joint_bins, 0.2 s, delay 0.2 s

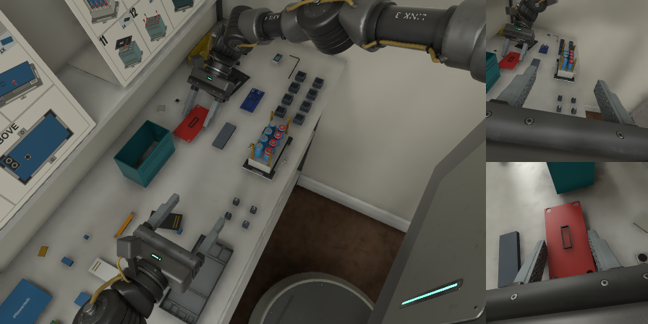R joints 68 19 -117 27 -23 66 -141, 643 -203 867, -4 79 -62, 100 6 0, 57. L joints 60 51 -99 118 0 12 -126, 420 60 1037, 9 -97 -20, -100 -10 0, 82. Torso joints 843. Base. Camera 239 205 1585, 27 -43 -86, -83 -56 2

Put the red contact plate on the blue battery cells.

134 139 135 152 119 114 124 111 128 128 128 128 128 128 128 190 128 128 128 128
